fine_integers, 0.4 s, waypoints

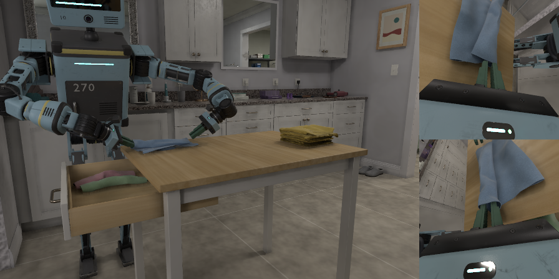R 445 93 785, -24 85 -48, 90 1 -43, 9. L 446 372 799, -23 -78 -58, -93 0 38, 8. Base. Camera 1630 -150 1017, -87 45 -18, 46 89 -1
44477,9344,78547,-16576,-12965,-4789,943,44555,37177,79931,17165,-14165,4460,838,0,0,0

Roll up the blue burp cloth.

44455,8835,78461,-16577,-12958,-4777,797,44652,37444,81028,17193,-14625,4817,861,-2,16,0
